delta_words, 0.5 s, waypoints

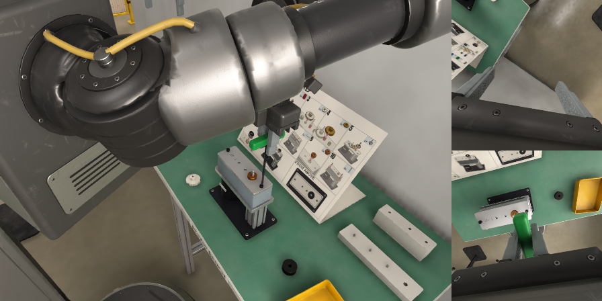R 88 440 489, 0 100 -1, 53 0 -85, 17. L -178 298 928, 0 100 0, -83 0 55, 110. Base. Camera 1554, 0 68 73, 100 0 0

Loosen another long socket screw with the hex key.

R left 2 down 2 near 1 tipaway 0 close 17 L right 0 B500500500
